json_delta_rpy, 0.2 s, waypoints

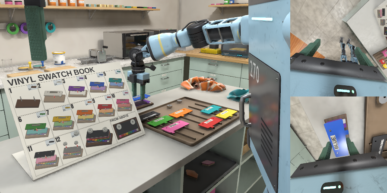R 489 -594 57, 0 0 -100, -82 57 0, 47. L 451 301 385, 0 0 -100, 0 -100 0, 110. Base. Camera 230 571 434, 18 -94 -30, -98 -19 0

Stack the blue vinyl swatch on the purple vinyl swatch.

{"right": {"position": {"x": -0.3, "y": -0.7, "z": -7.6}, "rotation": {"roll": 0.3, "pitch": 0.0, "yaw": -0.5}, "grip": 0.34}, "left": {"position": {"x": -0.4, "y": 0.0, "z": 0.2}}, "base": {"forward": 0.0, "left": 0.1, "turn_left": 0.0}}
